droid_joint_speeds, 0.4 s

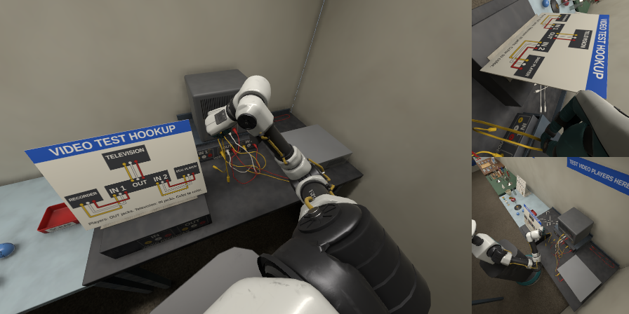R joints 27 44 135 61 -100 -35, 451 -290 307, 43 -31 -85, 43 90 -11, 0, tips 13 39 123, 18 45 124, 7 45 62, -10 43 56, -22 42 51. Torso joints 367. Base. Head -38 45. Camera 67 -55 669, 53 -43 -73, -62 -79 1

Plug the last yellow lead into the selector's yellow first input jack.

[0.02, -0.05, -0.01, -0.03, -0.04, -0.02, 1.00, 0.000, 0.000, 0.000, 0.000, 0.000, 0.000, 0.000, 0.000, 0.000, 0.000, 0.000, 0.000, 0.000, 0.000, 0.000, 0.000, 0.000, 0.000, 0.000, 0.00, 0.00]
